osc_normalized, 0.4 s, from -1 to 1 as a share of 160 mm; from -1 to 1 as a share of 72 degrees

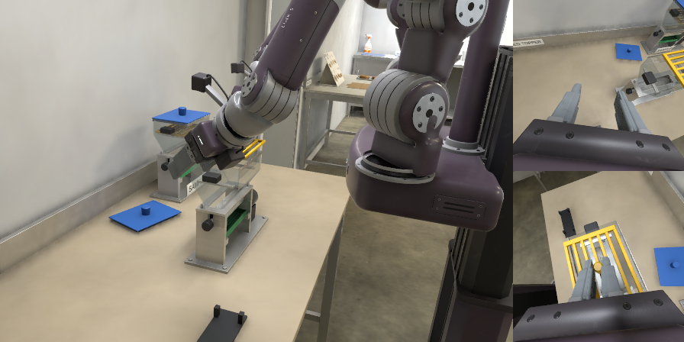R 425 -22 291, 10 65 -76, 99 -17 -1, 15. L 396 277 312, 68 -30 -67, -41 -91 -1, 56. Base. Camera 71 936 570, 28 -90 -34, -95 -32 6

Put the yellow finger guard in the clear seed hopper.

[0.027, 0.050, -0.021, -0.019, -0.004, 0.001, 0.99, 0.000, 0.000, 0.000, 0.000, 0.000, 0.000, -0.19, 0.000, 0.000, 0.000]
